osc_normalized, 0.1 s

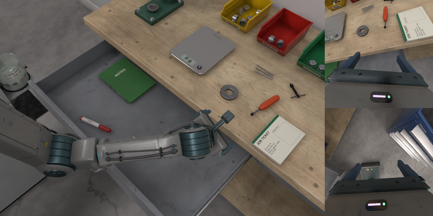R 725 -240 337, 0 0 -100, 0 -100 0, 110. L 655 403 207, 45 57 -69, 55 -78 -30, 110. Camera 480 -46 993, 0 56 -83, 100 0 0

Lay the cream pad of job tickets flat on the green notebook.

[0.000, 0.000, 0.000, 0.000, 0.000, 0.000, -1.00, 0.147, -0.037, -0.001, -0.061, -0.031, 0.032, -0.99]
